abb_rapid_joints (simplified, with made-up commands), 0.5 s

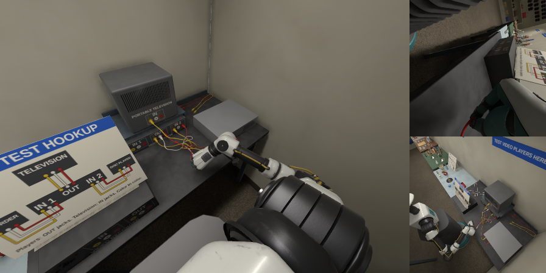R joints -10 48 120 82 -64 -96, 387 -260 54, 54 11 -83, -20 98 0, 0, tips 15 43 124, 17 50 125, 6 45 63, -10 43 56, -22 42 51. Torso joints 366. Base. Head -38 45. Camera 66 -55 668, 53 -43 -73, -62 -79 1
MoveAbsJ [-10.3,47.9,120.3,81.5,-64.0,-96.0], v10, fine, tool0;
g_MoveTo 0.0;
Set_thumb [14.9,43.0,124.4];
Set_index [17.1,49.6,125.1];
Set_middle [6.4,44.6,63.0];
Set_ring [-10.1,43.2,55.9];
Set_little [-21.7,41.5,51.1];
Set_torso [366.1];
Set_base [0.0,0.0,0.0];
Set_head [-38.2,45.2];

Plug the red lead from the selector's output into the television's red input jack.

MoveAbsJ [-9.4,42.5,119.4,76.5,-65.9,-95.3], v50, fine, tool0;
Set_thumb [17.1,61.5,117.4];
Set_index [19.9,33.3,117.8];
Set_middle [6.4,44.7,63.0];
Set_ring [-10.3,43.5,55.6];
Set_little [-21.0,40.6,51.9];
Set_base [0.1,0.0,0.0];
